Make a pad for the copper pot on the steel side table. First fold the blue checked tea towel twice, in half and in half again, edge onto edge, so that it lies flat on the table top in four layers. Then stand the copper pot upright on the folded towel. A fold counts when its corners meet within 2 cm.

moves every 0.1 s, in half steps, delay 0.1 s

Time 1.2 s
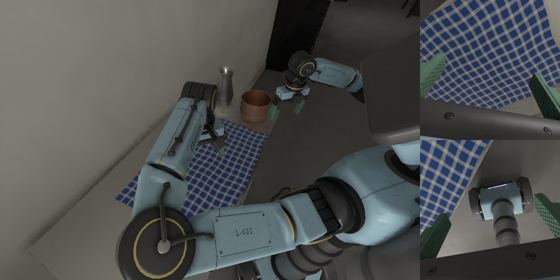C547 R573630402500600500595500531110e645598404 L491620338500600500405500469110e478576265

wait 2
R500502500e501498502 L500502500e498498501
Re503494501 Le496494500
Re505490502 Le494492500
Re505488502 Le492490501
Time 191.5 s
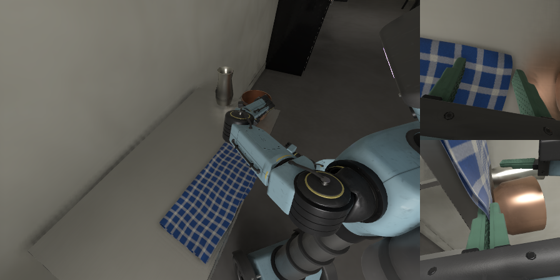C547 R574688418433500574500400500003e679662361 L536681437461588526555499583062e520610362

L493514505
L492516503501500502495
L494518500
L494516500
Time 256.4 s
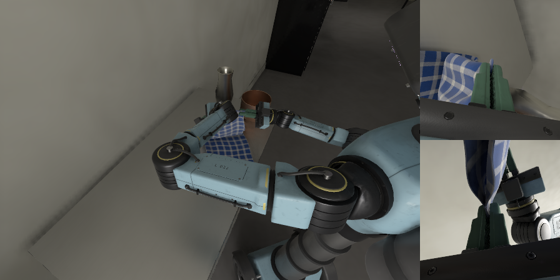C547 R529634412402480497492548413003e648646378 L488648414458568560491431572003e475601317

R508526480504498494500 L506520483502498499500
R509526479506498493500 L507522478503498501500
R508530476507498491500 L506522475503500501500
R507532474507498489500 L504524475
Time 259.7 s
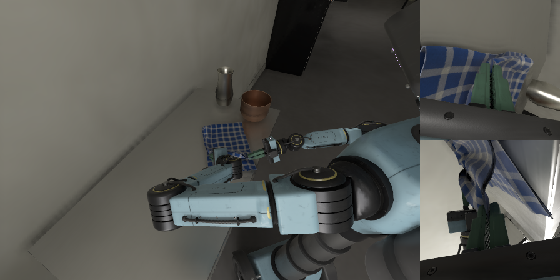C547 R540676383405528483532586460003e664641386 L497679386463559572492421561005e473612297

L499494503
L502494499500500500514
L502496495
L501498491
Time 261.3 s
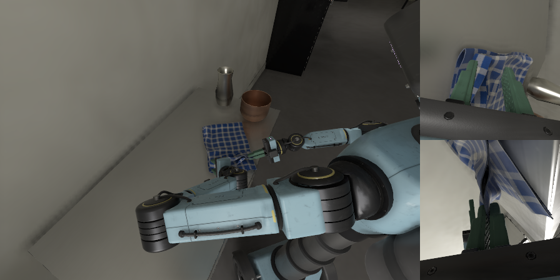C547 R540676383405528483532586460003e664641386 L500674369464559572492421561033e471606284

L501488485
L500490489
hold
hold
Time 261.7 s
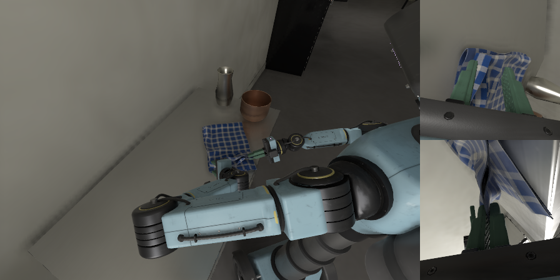C547 R540676383405528483532586460003e664641386 L500672366463559572492421561033e471605282

hold
R502502499503498501500
R503502497505496502500
R505506492510494505500
R507510489513494506500
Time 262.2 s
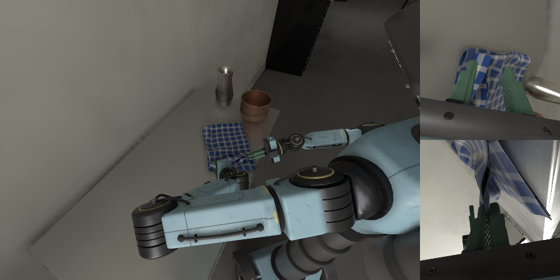C547 R541677383405527482532587463003e665643384 L500672366463559572492421561033e471605282

R508512488514492508500
R509510490515492507500
R507512489515492507500
R507512491515492507500
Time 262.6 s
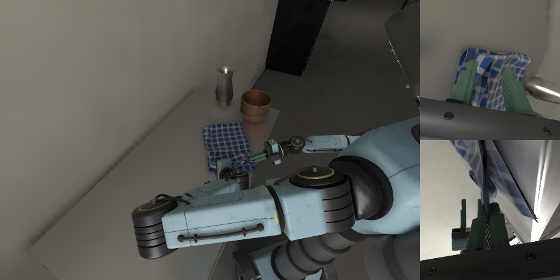C547 R543679380405524479529592475003e666649378 L500672366463559572492421561033e471605282

R507510489515492507500
R505508490515494507500
R503508490514494508500
R504506492513496506500
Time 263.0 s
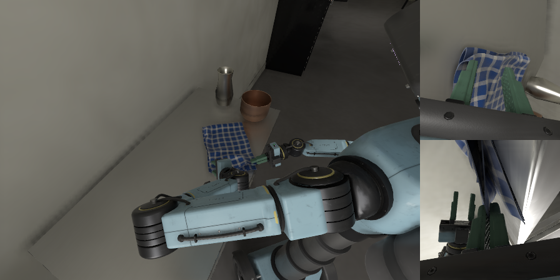C547 R544681378405522477525596487003e666653373 L500672366463559572492421561033e471605282

R502506495510498505500
R503506497506498504500
hold
hold
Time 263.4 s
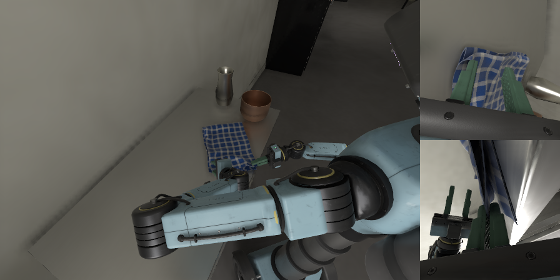C547 R544683377405519476522597493003e667654370 L500672366463559572492421561033e471605282

hold
R499498498500500500515e499502496
R499496498500500500514e500504494
R500494500
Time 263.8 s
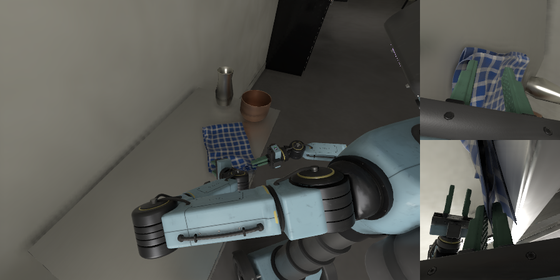C547 R544682377405519476522597493017e667655369 L500672366463559572492421561033e471605282

hold
R501498502
hold
hold
hold
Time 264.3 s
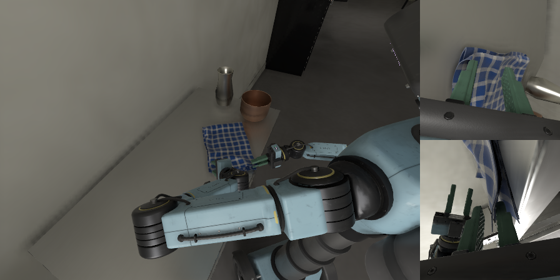C547 R544681377405519476522597493017e667655370 L500672366463559572492421561033e471605282

R502500499
R506502498
R509502495497502499500
R512500493
R514500493497502499500
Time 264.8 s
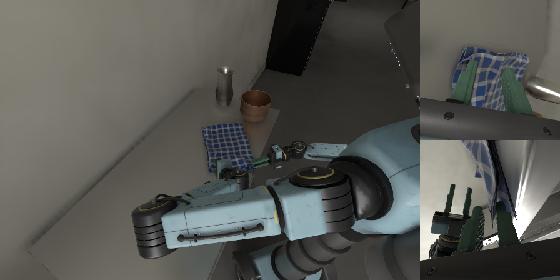C547 R546682376405520477522597492017e669655370 L500672366463559572492421561033e471605282

R517502494496502500500
R521500492496502500500
R522498490496504500500
R523498487496504500500
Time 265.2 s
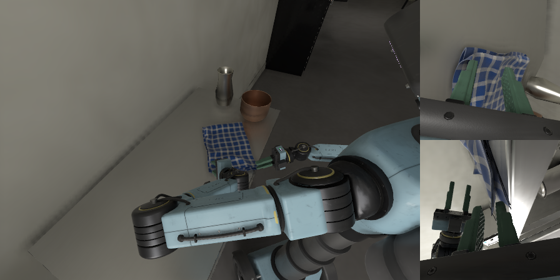C547 R550682374404520478522597489017e674654369 L500672366463559572492421561033e471605282

R523500487494502500500
R523500487495502498500
R521496488495504498500
R523494492495504498500
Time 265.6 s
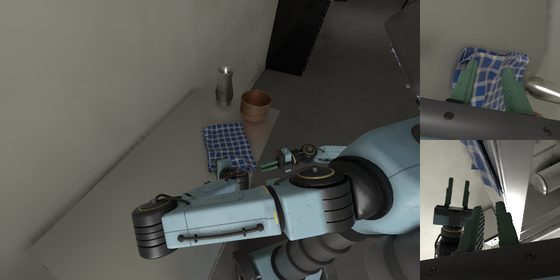C547 R555681372404520480523596484017e680654368 L500672366463559572492421561033e471605282

R523494492493504498500
R519492495494504500500
R516492496496506500500
R510492498496504500500
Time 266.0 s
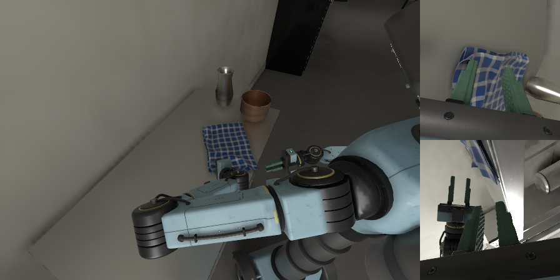C547 R560680370404520482524595479017e685652368 L500672366463559572492421561033e471605282

R506496498497502499500
R504498499
hold
hold
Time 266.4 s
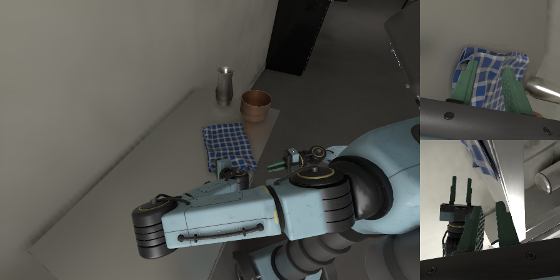C547 R561679370404520483524595478017e686651369 L500672366463559572492421561033e471605282

hold
L502496506497500499505
L503494514492502496509
L503490526487504494500
L502488535483504494505e496490529
